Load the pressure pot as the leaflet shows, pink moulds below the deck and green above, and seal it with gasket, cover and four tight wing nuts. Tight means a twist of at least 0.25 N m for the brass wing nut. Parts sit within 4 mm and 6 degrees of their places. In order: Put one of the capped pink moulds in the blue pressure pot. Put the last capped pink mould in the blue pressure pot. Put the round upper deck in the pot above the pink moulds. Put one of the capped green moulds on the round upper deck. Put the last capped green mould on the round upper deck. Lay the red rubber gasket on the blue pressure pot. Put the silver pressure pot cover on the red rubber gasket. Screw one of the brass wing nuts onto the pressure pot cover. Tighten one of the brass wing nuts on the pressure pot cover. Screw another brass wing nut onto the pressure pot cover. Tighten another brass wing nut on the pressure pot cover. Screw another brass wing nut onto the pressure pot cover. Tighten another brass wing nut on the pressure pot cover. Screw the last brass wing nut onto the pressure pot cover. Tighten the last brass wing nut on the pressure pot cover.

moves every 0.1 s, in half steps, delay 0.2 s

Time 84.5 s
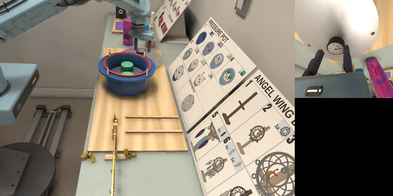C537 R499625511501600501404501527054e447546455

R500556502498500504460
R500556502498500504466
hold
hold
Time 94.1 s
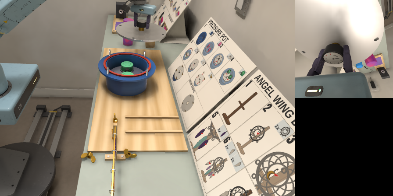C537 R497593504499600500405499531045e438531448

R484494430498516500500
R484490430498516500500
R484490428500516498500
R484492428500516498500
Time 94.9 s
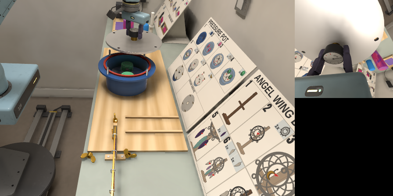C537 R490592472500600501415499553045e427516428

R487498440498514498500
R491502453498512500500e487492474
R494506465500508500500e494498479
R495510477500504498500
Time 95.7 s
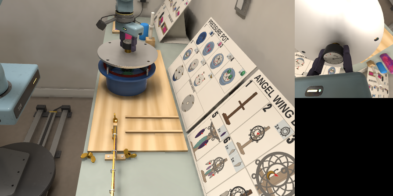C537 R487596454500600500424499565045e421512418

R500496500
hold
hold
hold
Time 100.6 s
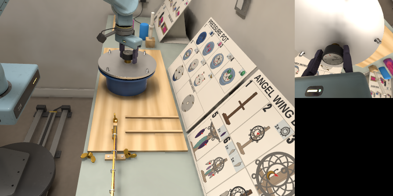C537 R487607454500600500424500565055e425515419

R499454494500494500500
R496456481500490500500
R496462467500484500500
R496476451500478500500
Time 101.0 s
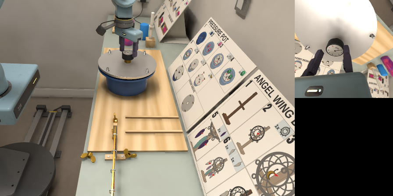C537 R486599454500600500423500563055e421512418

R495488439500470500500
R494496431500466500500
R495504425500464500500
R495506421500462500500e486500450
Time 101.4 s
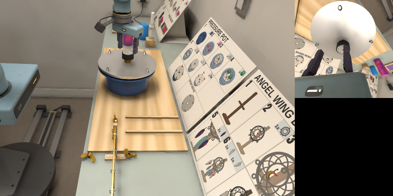C537 R485593444500600500413500550055e416509413

R493504419500464500500
R493504419500464502500
R495506421500462500500
R497506421500462500500
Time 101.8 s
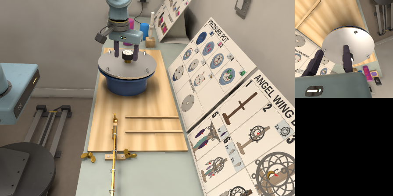C537 R484594427500600500403500524055e413509403

R495506421500464500500
R496514427500468500500
R496522433500472500500
R498536445500478500500
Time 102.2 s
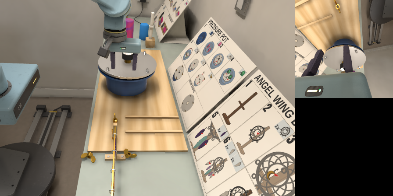C537 R483595410500600500400500496055e410510395

R499548454500484500500
R502560466500492500500
R503566478500496500500
R501566488e523530474
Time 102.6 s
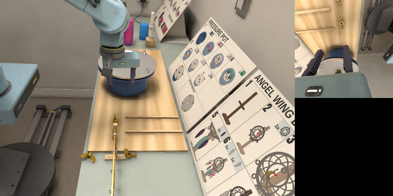C537 R483601398500600500402500480055e411514387

R499564492e523530478
R498558496e520526486
R500550500e519522490
R500540500
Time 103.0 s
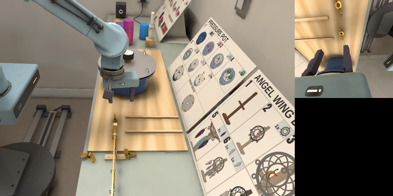C537 R483617394499600501403499477055e416521381

R500534500
R500524500
R500514500
R500506500
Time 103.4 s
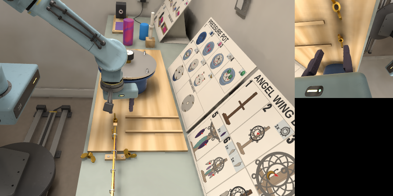C537 R483626394499600501403500477055e420525380

hold
hold
R500502500500500500473
R500504500
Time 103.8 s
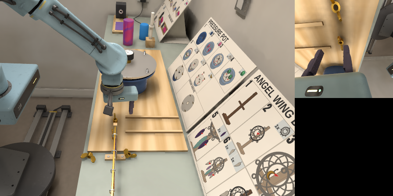C537 R483628394500600500403500477055e421526380

R498508500
R498512500
R500516498
R500518498
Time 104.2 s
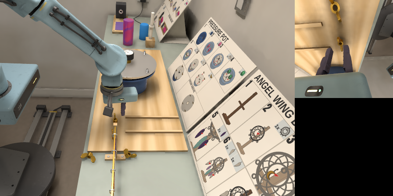C537 R483630393500600500403500477028e421526379

R500518500
R500516500
R500514500
R500510500
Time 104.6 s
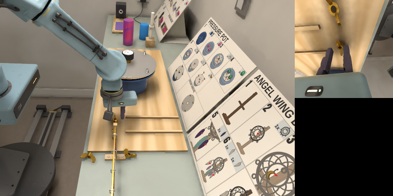C537 R483633393500600500403500477028e423528379

R500508500
R500504500
R500502500
hold
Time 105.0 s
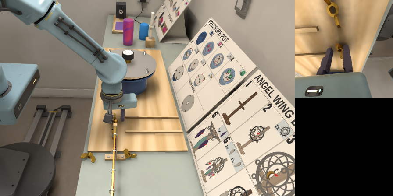C537 R483636393500600501403500477028e424530379

hold
R500500500500500500472
hold
hold
hold
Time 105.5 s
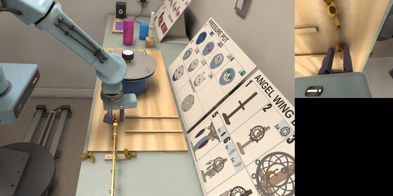C537 R483636393500600500403500477025e424530379

hold
hold
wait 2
R500492500500498500500
R500482500500496500500
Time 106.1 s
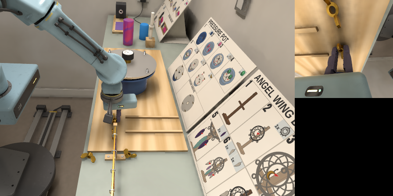C537 R483636393500600500403500477014e424530379

R500470500500494500500
R500458500500490500500
R498444500500486500500
R498432502500484500500
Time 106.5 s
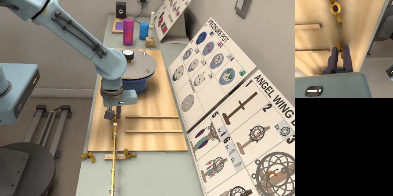C537 R483631393500600500404500473014e422528379

R497430506500482500500
R499432512500478500500
R496436516500474500500
R494440517500470500500
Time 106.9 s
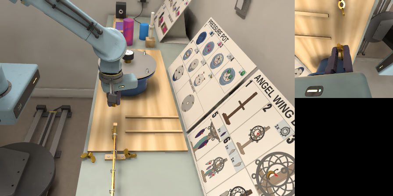C537 R483616394500600500408500461014e416521381

R491446525500466500500
R490452531500466502500e481484508
R492460537500466502500
R491466539500464500500
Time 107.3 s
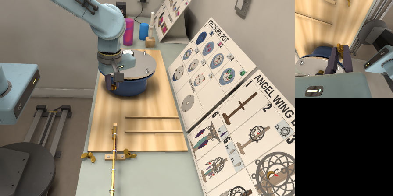C537 R481604399500600500420500440014e410516384

R489478545500464500500
R488486549500466500500
R490494553500466500500
R490496555502466500500
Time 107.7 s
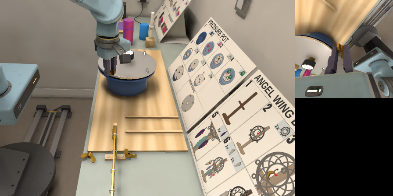C537 R479598408500600500439500421014e408513386

R490496555502464500500
R490498551500466500500
R492500549500468500500
R495504544500470500500
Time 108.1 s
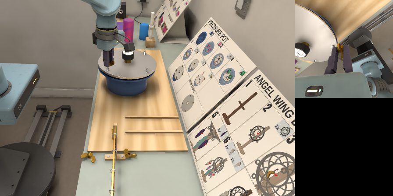C537 R476596420500600500462500408014e408511389

R496510534500474500500
R495516524500478500500
R496520514500484500500
R500518504500488500500
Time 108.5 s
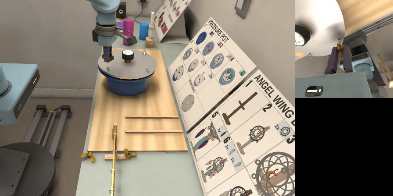C537 R475598428500600500482500402014e410512391

R500514500500492500500
R498508500
hold
R500502500
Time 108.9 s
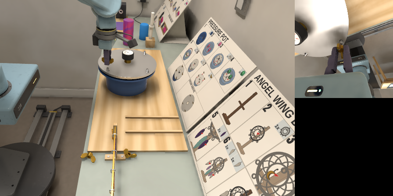C537 R474602430500600500490500400014e412514391

hold
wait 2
R500502500
R500504500
R500508502
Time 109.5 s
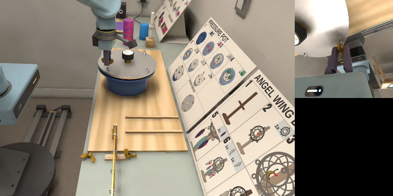C537 R474602430500600500490500400014e413514391

R500508502
R498510500
R498510500
R500508500
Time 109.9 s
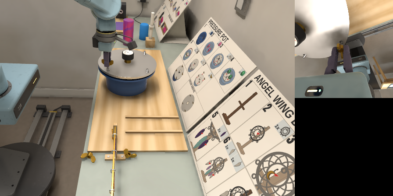C537 R474603430500600500490500400014e413514391

R502508500
R502508498
hold
R500504500
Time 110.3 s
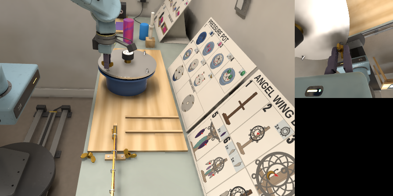C537 R474605430500600500490500400014e414515390

R498502500
hold
hold
hold
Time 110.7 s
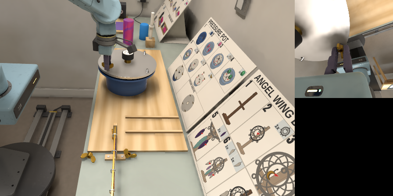C537 R474606430500600500490500400014e415515390

hold
R502502500
R502506500
R500506500
R500504500
R500504500
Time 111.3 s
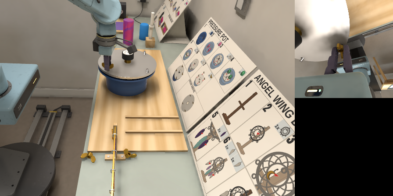C537 R474607430500600500490500400014e415516390

hold
hold
R500504502500506500500
R500504502500516500500e502502498
R498502502500528500500
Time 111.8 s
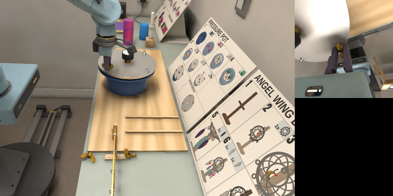C537 R474607430500600500490500400014e415516390

R498502502500534500500
R498502502500538500500
R498502502500538500500
R498502502500538500500
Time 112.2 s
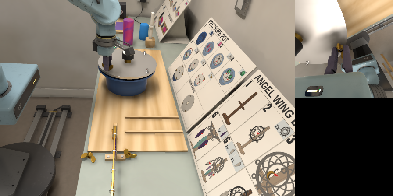C537 R474607430500600500472500404014e415515391

R498502502500538500500
R498502502500538500500
R498502502500538500500
R498502502500538500500
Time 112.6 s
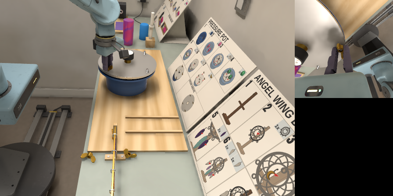C537 R473607430500600500446500416014e414513394

R498502502500538500500
R498502502500538500500
R498502502500540500500
R498502502500538500500
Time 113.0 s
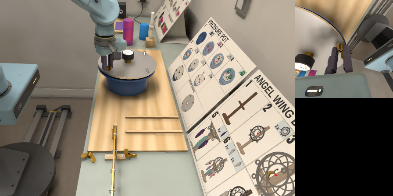C537 R473607430500600500427500431014e413512396

R498504502500538500500
R498504502500538500500
R498502502500538500500
R498504502500540500500
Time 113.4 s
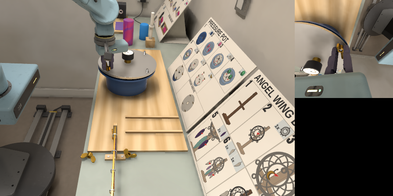C537 R473607431500600500409500458014e413510399

R500504502500540500500
R500504502500538500500
R500504502500538500500e502500504
R502504502500538502500
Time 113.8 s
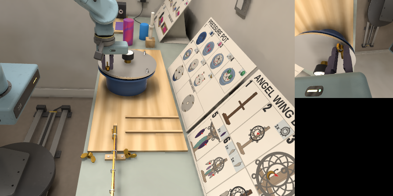C537 R473607431500600500401500486014e412509402

R502502502500538500500
R502502502500538500500
R502502502500538500500
R502502504500538500500
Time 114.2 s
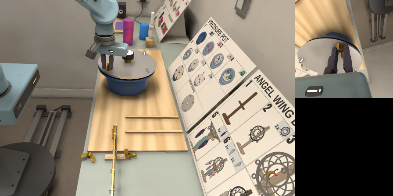C537 R473607432500600500401500514014e412509404

R502502502500538500500
R502502502500538500500
R502502502500538500500
R502502502500538500500
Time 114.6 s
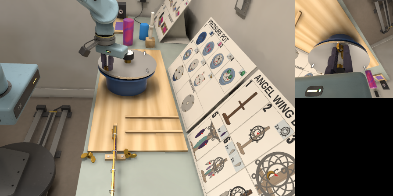C537 R473607432500600500409500541014e412508407

R502502502500538500500
R502502502500538500500
R502502502500538500500
R502502502500538500500
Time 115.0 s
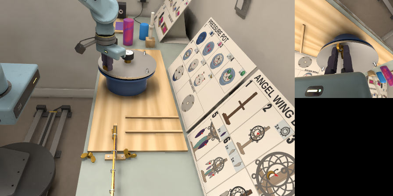C537 R473607432500600500424500565014e412507410

R502502502500538500500
R504502502500538500500
R504502500500538500500
R502502500500536500500
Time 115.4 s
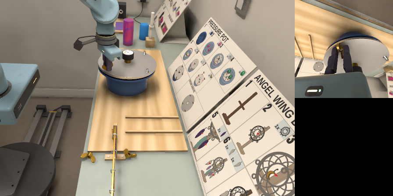C537 R473607433500600500446500584014e412507412

R502502500500538500500
R502502500500538500500
R502502500500538500500
R502500500500538500500
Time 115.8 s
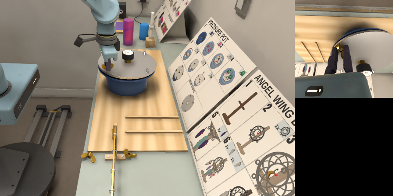C537 R474607433500600500471500596014e412506415

R502500500500538500500
R502500500500530500500
R502500500500520500500
R500500500500512500500
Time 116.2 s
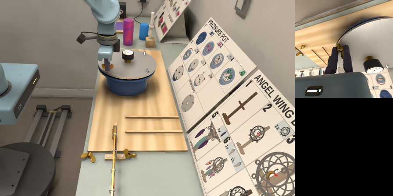C537 R474607433500600500500500600014e412506417

hold
hold
R500502500500508500500
R500502500500516500500
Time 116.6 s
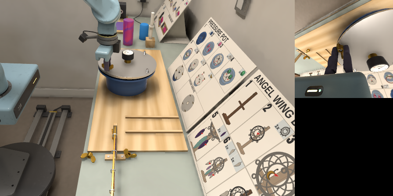C537 R475607433500600500510500600014e412506418

R502502500500526500500
R502502500500534500500
R502502498500538500500
R502502498500538500500e502500500
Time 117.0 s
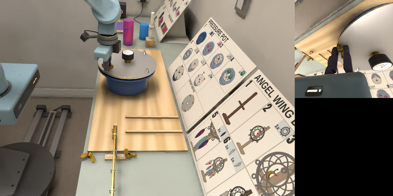C537 R475607433500600500521500598014e412506419

R502502498500538500500
R502502498500538500500
R502502498500538500500
R502502498500538500500
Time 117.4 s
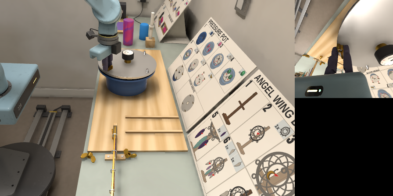C537 R475607433500600500547500588014e412506420

R502500498500538500500
R502500498500538500500
R502500498500538500500
R502500498500538500500
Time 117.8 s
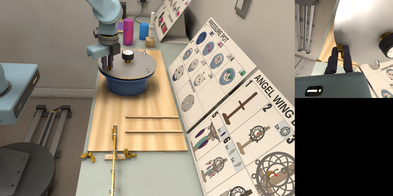C537 R476607433500600500570500571014e412506422

R502500498500538500500
R500502498500538500500
R500502498500538500500
R500502498500538500500
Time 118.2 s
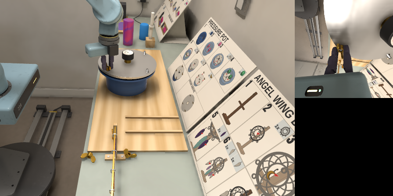C537 R476607432500600500588500548014e412506424

R500502498500538500500
R500502498500538500500
R498502498500536500500
R498502498500536500500
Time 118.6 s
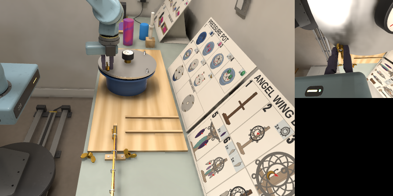C537 R476607432500600500598500521014e412506426

R498502498500538500500
R498502498500538500500
R498502498500538500500
R498502498500538500500
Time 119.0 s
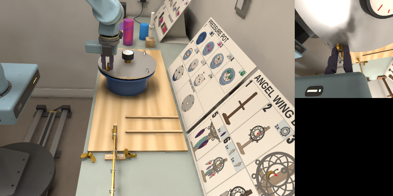C537 R476607431500600500600500493014e412506428

R498502500500538500500
R498502500500536500500
R498502500500536500500
R498500500500538500500
